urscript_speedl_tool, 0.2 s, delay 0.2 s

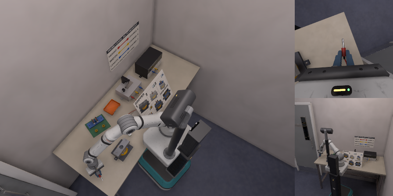R -304 1515 270, 15 94 -31, -77 -9 -64, 13. Base. Camera 1592, 2 85 52, 100 -3 0

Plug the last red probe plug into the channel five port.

speedl(in_tool([-0.094, -0.025, -0.252, -0.48, -0.31, 0.33]), a=5)
rq_move(255)
set_base([0.000, 0.000, 0.00])
